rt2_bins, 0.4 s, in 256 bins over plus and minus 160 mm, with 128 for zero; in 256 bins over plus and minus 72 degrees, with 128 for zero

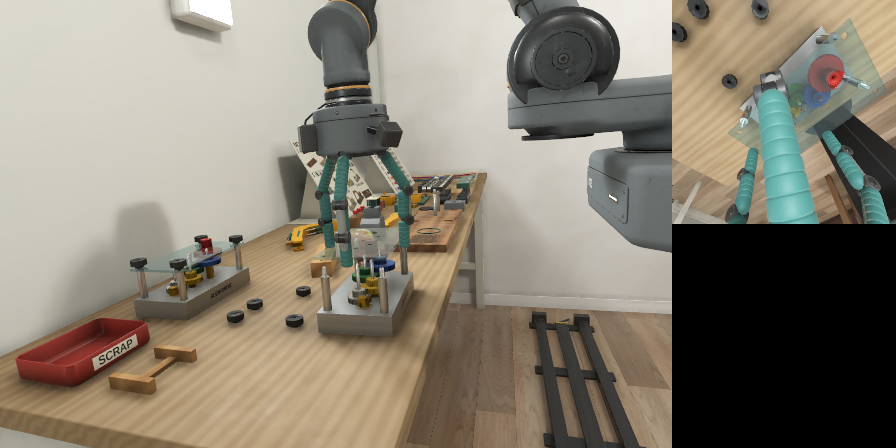R 459 53 902, -1 0 -100, 3 -100 -1, 117. Base. Camera 268 638 1062, 35 -92 -19, -94 -34 -8

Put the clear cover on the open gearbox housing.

0 128 128 127 128 128 128 42 128 128 128
